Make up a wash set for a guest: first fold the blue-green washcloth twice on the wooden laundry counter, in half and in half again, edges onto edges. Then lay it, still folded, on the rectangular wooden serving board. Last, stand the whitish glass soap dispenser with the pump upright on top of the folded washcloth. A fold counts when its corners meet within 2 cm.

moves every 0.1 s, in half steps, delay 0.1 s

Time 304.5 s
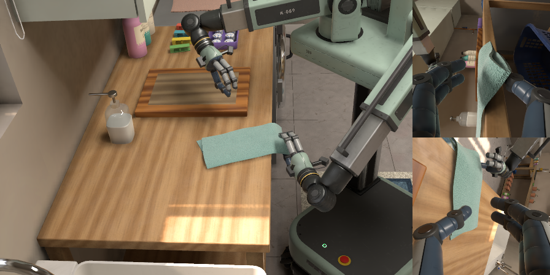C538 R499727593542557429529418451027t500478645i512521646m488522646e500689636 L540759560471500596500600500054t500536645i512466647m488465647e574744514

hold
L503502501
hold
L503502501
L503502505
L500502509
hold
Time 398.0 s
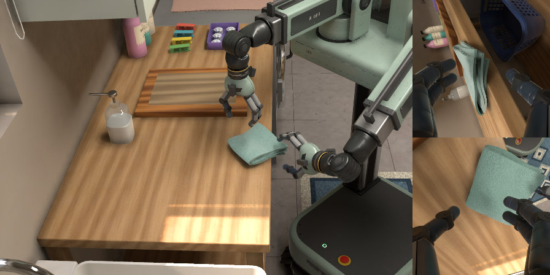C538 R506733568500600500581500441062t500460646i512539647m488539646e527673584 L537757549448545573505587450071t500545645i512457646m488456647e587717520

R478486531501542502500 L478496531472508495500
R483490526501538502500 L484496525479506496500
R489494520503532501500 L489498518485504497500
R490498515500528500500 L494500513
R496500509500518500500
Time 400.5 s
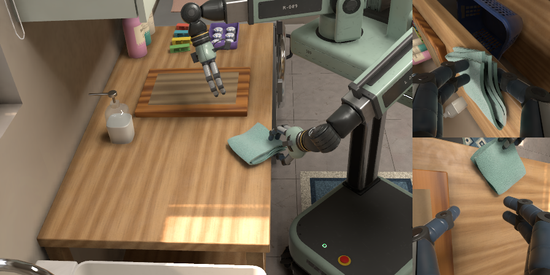C538 R492727596530583453487455412062t500460646i512539647m488539646e501675627 L532756556454561565505575434030t500524646i512477647m488478647e581709528

R488494544481536474500 Lt500495500i500505500m500506500
R491494544479536475500 L503498501t500495500i500505500m500506500
R491494544479536475500 Lt500495500i500505500m500506500
R492496546478536473500 L502500499t500495500i500505500m500506500
R494496545478534473500 L502500499t500494500i500506500m500506500
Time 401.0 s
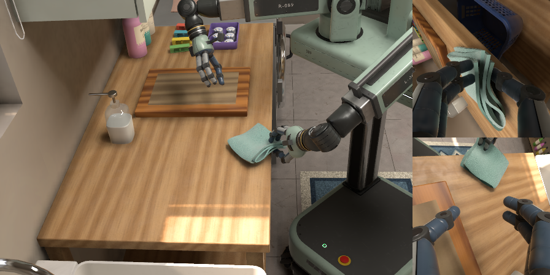C538 R489725605529569434456448427062t500460646i512539647m488539646e498681643 L532755556454561565505575434017t500518646i512482647m488485648e581709528

R494494545478534473500 Lt500494499i500506499m500507499
R495494544480536472500 Lt500493499i500507499m500508498
R496494541481536474500 Lt500498499i500507499m500509498
R498496540481534474500 Li500507499m500504498
R499496535484528479500 Li500508499
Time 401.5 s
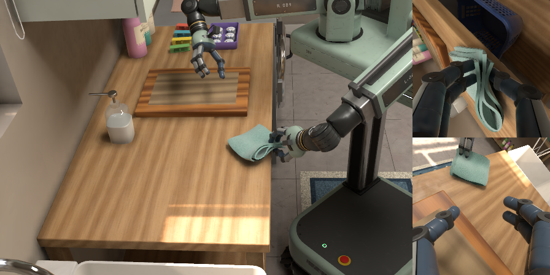C538 R487723614522552418430450450062t500460646i512539647m488539646e500688658 L532755556454561565505575434013t500518647i512486648m488488648e581709528

R500498528486522483500 Li500508499
R501498518490514490500 Li500508499m500503499
R502500508495508496500 Li500509498m500502499
Lt500494498i500506497m500504498
Lt500491496i500508496m500507497
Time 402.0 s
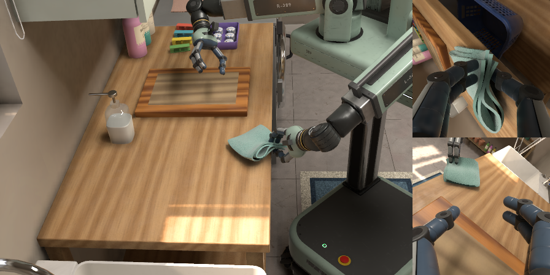C538 R487723618516545412421452461062t500460646i512539647m488539646e502691664 L532755556454561565505575434013t500519647i512490648m488488647e581709528

Lt500489496i500508496m500508497
hold
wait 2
R502500503499502498500 L503492501507494496500
R499500507 L502484499514486492500
R496498514497506495500 L500474500520482486500
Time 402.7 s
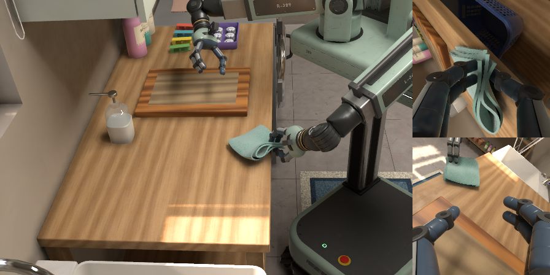C538 R487723618516545412421453461062t500460646i512539647m488539646e502691664 L532754556454559566509577437010t500517646i512490648m488489647e582708528

R496498521494510494500 L498470501522480483500
R494498529493514492500 L495464503526478481500
R490496535491516489500 L493458504528478480500
R487496542490518487500 L489452504529478479500
R485494546489522485500 L485446506530478476500
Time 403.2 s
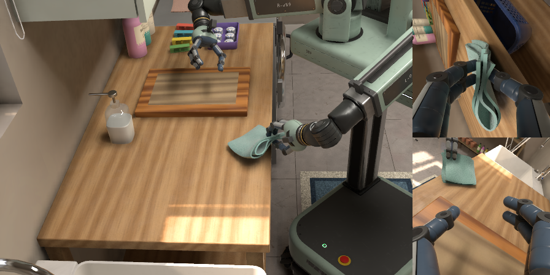C538 R484722624510539409415456472062t500460646i512539647m488539646e503693671 L530746557451554569529584454009t500515645i512490648m488488647e582705527

R485496550488524484500 L482442508532478475500
R483494556488526484500 L481440511531480473500
R483494558487526482500 L477438513531482473500
R482494561485528481500 L475438517531482473500
R482494561485528481500 L472436520531482473500t500493498
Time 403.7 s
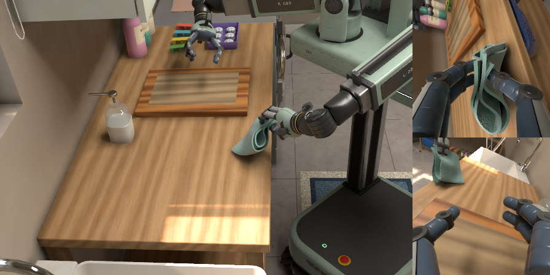C538 R479720637496529404406468494062t500460646i512539647m488539646e505696682 L525732560451548573552583481009t500515645i512490648m488488647e578697527

R480494562486528480500 L469436522531484473500
R480492562486528480500 L465436527530486471500
R480494562486530480500 L461440532529486470500
R482494561485528481500 L456444536529488470500
R483494558486528483500 L453448543529488470500
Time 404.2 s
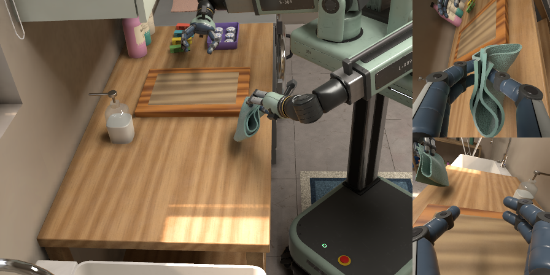C538 R474718650480521404403482517062t500460646i512539647m488539646e508699693 L516719566453543578570571503009t500515645i512490648m488488647e570690529

R483494556488526484500 L447450549526490469500
R485494550488524484500 L444454555526492469500
R487494546489522485500 L442458560523492468500
R489496541490520487500 L441466566522492469500
R490496535491518489500 L440474569519494469500
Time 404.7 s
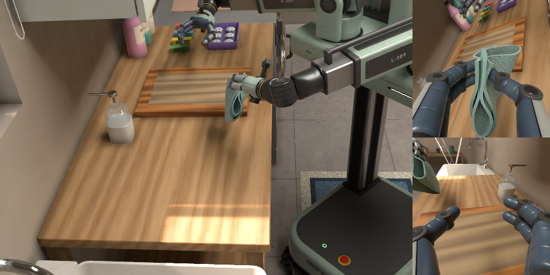C538 R471717659467517407406494532062t500460646i512539647m488539646e512701701 L505710577458540581583553517009t500515645i512490648m488488647e556684536

R491496528492514491500 L438480572518496467500
R496496521494510494500 L435482576517496465500
R497498515497508495500 L434486582517498465500
L433488584515498466500
L436490582514498469500
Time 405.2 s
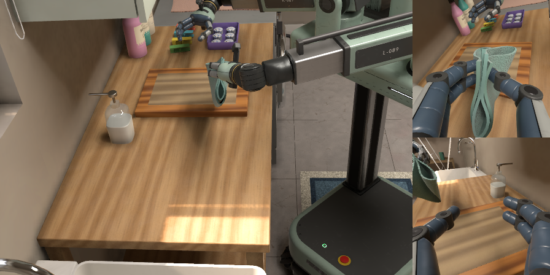C538 R469717664461515409408500540062t500460646i512539647m488539646e513701703 L491707594466539586593528524010t500516646i512490648m488488647e538681546

L441492578512500472500
L447494569509500476500
L454498561507500480500
L459500553504500484500
L463500549504502486500
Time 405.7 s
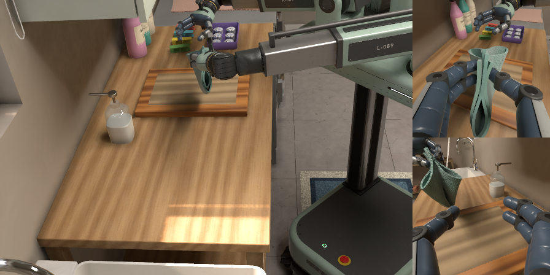C538 R469717664460515409408500540062t500460646i512539647m488539646e513701703 L480706608473539588596510525010t500516646i512490648m488489647e523680557

L466500545505502488500
L468500541504502491500
L472502536504500491500
L477502532
L481504527501500495500
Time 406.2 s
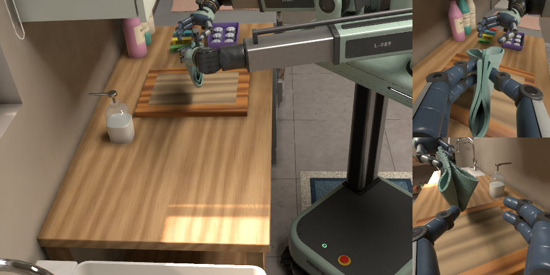C538 R469717664461515409408500540062t500460646i512539647m488539646e513701703 L472706617477539589597502524010t500516646i512490648m488489647e513681563

L489502518
hold
hold
hold
hold
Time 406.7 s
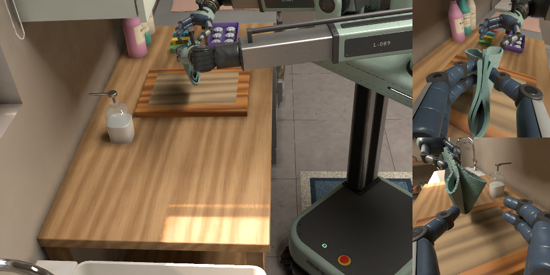C538 R469717664461515409408500540062t500460646i512539647m488539646e513701703 L471706619478539589597500524010t500516646i512490648m488489647e511681565

hold
hold
L502500499500502500500
hold
Rt500496500i500503500m500503500
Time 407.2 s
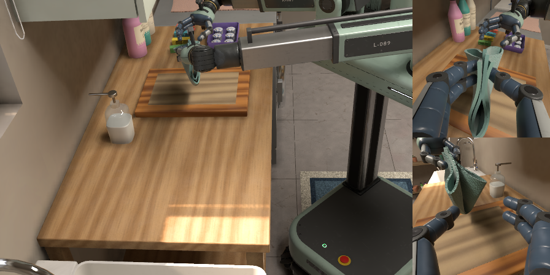C538 R469717664461515409408500540062t500460646i512539647m488539646e513701703 L471706619479539590597500523010t500516646i512490648m488489647e511681565

R507500501t500484500i500515500m500515500 L504500500500502500500
R512500500499498503500t500473500i500527500m500527501 L505502501500504500500
R517500502t500479500m500523500 L508502502500508500500
R522502502498496501500t500486499i500514499 L511502503500512500500
R528502500498496501500t500493499 L516500504500516500500
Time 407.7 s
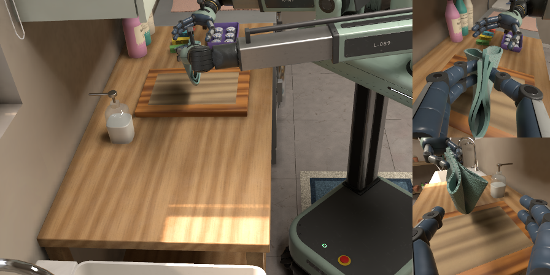C538 R471717664461515409408500539114t500434646i512565647m488565647e514701703 L471706619482539590598500519010t500516646i512490648m488489647e509681565

R532502500500494500500 L520500507500520500500
R537502500500494500500t500499500m500501500 L521500509500522500500
R537502500500494500500t500501500 L522500510500522500500
R536504498500494500500 L521500509500522500500
R532504496500494500500 L521500509500522500500
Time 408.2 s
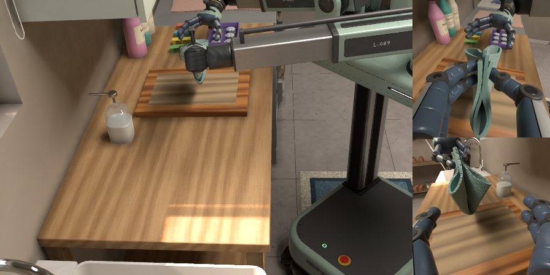C538 R477717664465514407406500535118t500432646i512567647m488567647e518702704 L475706621496539592600500505010t500517646i512490647m488489647e505681566

R531502494500492500500 L521500509502520499500
R532502491500492500500 L521500509502520499500
R531502489500492500500 L518500508500518500500
R530502488500494500500 L516500507500516500500
R524502486500494500500 L513500506500514500500
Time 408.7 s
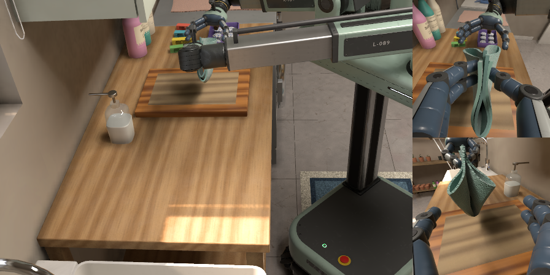C538 R483717662470514406405500531118t500432646i512567647m488567647e521702703 L479706623508539592600500491010t500517646i512490647m488489647e501681567

R521502484501494502500 L512500505500510500500
R514502480501492502500 L508500502500506500500
R510502478500492500500
R507502473498492501500
R505502469498494501500
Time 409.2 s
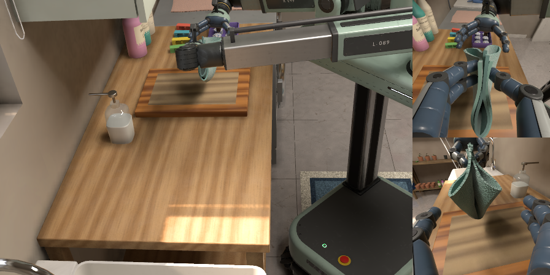C538 R486718657475514404403500525118t500432646i512567647m488567647e521702700 L480706624513539591599500486010t500517646i512491647m488490647e500681568

R503500464498494501500
R501500461498494501500
R500500459497492502500
R500502459496492500500
R499502462496494500500
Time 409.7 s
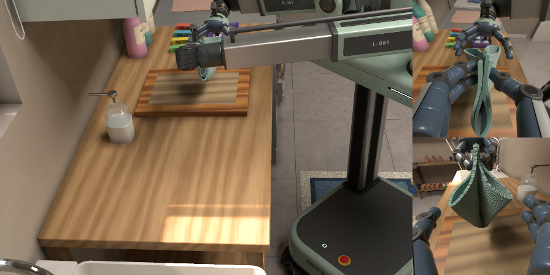C538 R486718650479512403402499521118t500432646i512567647m488567647e519703694 L480706624513539591599500486010t500517646i512491647m488490647e500681568

R499500466496496500500
R499500470497496502500
R500500475
R501502481498498501500
hold
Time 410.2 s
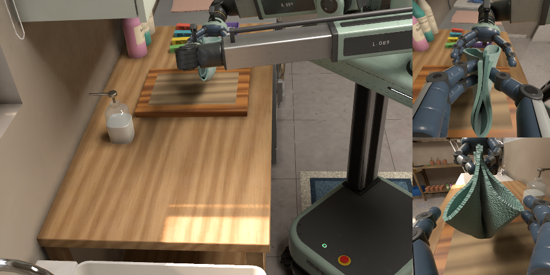C538 R485718644482510402402499518118t500432646i512567647m488567647e517704689 L480706624513539591599500486010t500517646i512491647m488490647e500681568

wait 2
Rt500503500i500497500m500497500
R502498499t500505500i500495500m500495500
hold
Rt500503500i500496500m500496500
Rt500502500i500496500m500496500
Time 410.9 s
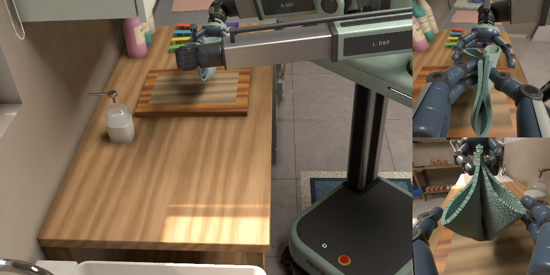C538 R485718643482510402402500518108t500437646i512562647m488562647e517704689 L480706624513539591599500486010t500517646i512491647m488490647e500681568

Rt500502500i500495500m500496500
Rt500503500i500495500m500496500
Rt500503500i500495500m500496500
Rt500503500i500495500m500495500
Rt500503500i500495500m500495500
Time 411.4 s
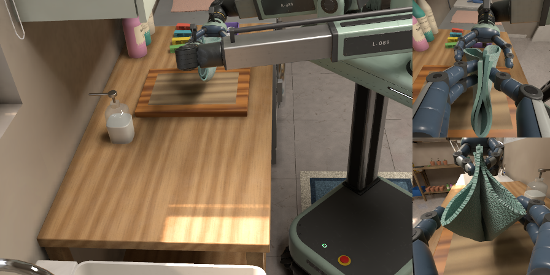C538 R485718643482510402402500518098t500441646i512555647m488556647e517704689 L480706624513539591599500486010t500517646i512491647m488490647e500681568

R503502501t500503500i500495500m500495500
Rt500503500i500495500m500495500
Rt500504500i500495500m500495500
R503500501t500504500i500495500m500495500
Rt500504500i500495500m500495500
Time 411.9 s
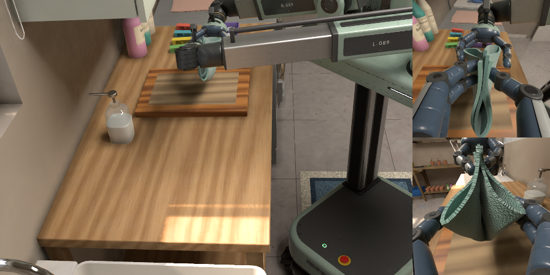C538 R485718643482510402402500518085t500446646i512548647m488549647e517704689 L480706624513539591599500486010t500517646i512491647m488490647e500681568

R501500502t500504500i500495500m500495500
R502500503t500504500i500495500m500495500
Rt500504500i500495500m500495500
Rt500504500i500495500m500495500
R504500502t500504500i500495500m500495500
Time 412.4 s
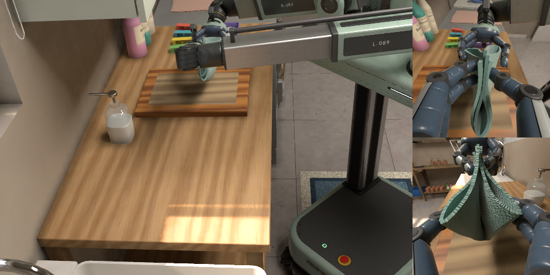C538 R485718644482510402402500518071t500452646i512540647m488541647e517704689 L480706624513539591599500486010t500517646i512491647m488490647e500681568

Rt500504500i500495500m500495500
R502500503t500504500i500495500m500495500
Rt500504500i500495500m500495500
Rt500505500i500495500m500495500
R504500502t500505500i500495500m500495500
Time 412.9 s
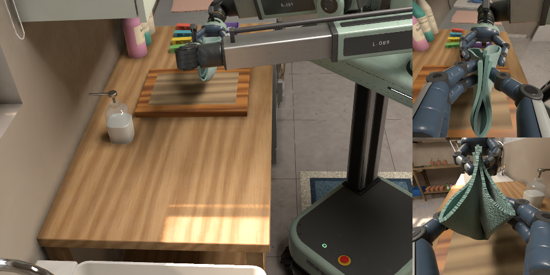C538 R484718644482510402402500518059t500458646i512533647m488534647e517704690 L480706624513539591599500486010t500517646i512491647m488490647e500681568

Rt500505500i500495500m500495500
Rt500505500i500495500m500495500
R504502502t500505500i500495500m500495500
Rt500505500i500495500m500495500
Rt500506500i500495500m500495500
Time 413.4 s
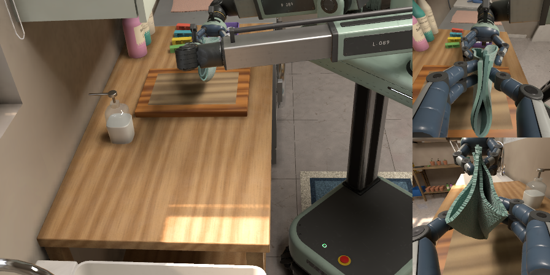C538 R485718645482510402402500518044t500465646i512526647m488527647e517704690 L480706624513539591599500486010t500517646i512491647m488490647e500681568

R503500501t500506500i500495500m500495500
Rt500506500i500495500m500495500
R503500501t500506500i500495500m500495500
Rt500506500i500495500m500495500
Rt500506500i500495500m500495500
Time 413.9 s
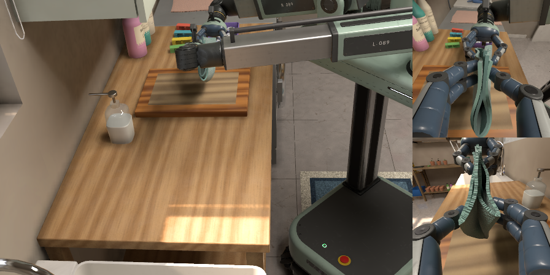C538 R484718645482510402402500518027t500475646i512518647m488519647e517704690 L480706624513539591599500486010t500517646i512491647m488490647e500681568

Rt500506500i500495500m500495500
R503500501t500506500i500495500m500495500
Rt500506500i500494500m500495500
Rt500507500i500494500m500494500
Rt500507499i500494499m500494499
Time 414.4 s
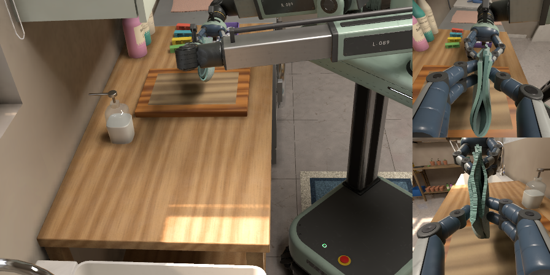C538 R484718645482510402402500518015t500481647i512513647m488514647e517704690 L480706624513539591599500486010t500517646i512491647m488489647e500681568

Rt500503499i500493499m500493499
Ri500492499m500493499
Ri500492499m500493499
Ri500491498m500492499
Ri500496498m500492499
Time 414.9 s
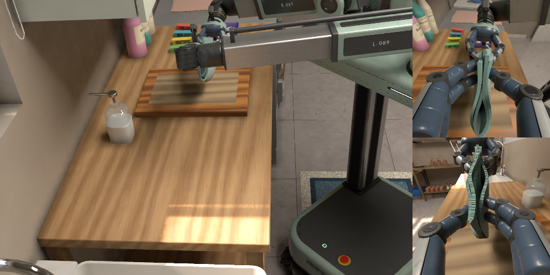C538 R484718645482510402402500518013t500479647i512509648m488509648e517704690 L480706624513539591599500486010t500517646i512490647m488489647e500681568

Rm500492498
R504500502t500508498i500494498m500495498
Rt500511496i500491497m500494497
Rt500513495i500490496m500492496
hold
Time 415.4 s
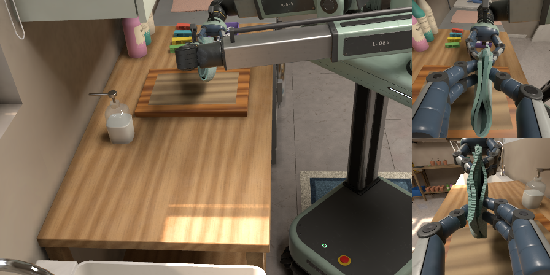C538 R484718645482510402402500518011t500480647i512508648m488507648e517704691 L480706624513539591599500486010t500517646i512490647m488489647e500681568

Rt500512496
R500502500505498501500 L502504499504498502500
R495502503509496504500 L499510498506494503500
R488504507515492505500 L497516499510492506500
R484506509518492508500 L497520499512492509500
R481508511520490511500 L495524499514490513500
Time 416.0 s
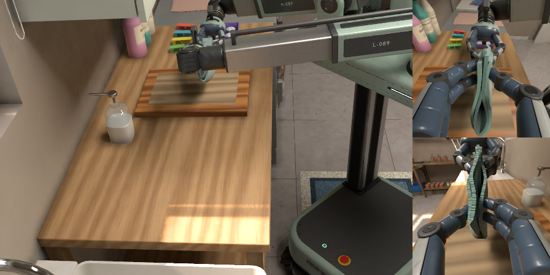C538 R483718646484515402401497515011t500480647i512508648m488507648e514702692 L480708624509535593599502489010t500517646i512490647m488489647e501685567

R478508510522490515500 L493528499516490516500
R474510510523490519500 L489532501516488521500
R472512511522490522500 L488538502517486525500
R472516511522490527500 L488540502518486527500
R474518510521490529500 L489542501517488530500
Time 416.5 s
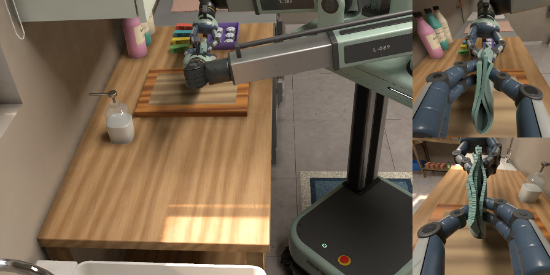C538 R477721648488528405402483507011t500480647i512508648m488507648e506697693 L477714624498525597599516498010t500517646i512490647m488489647e506696565

R477518508520490530500 L491540500515488531500
R482518508520488530500 L494542501513490532500
R484518509518488531500 L497540502512490533500
R486518508516486532500 L498540501508492534500
R490520506515488535500 L498540501506496535500
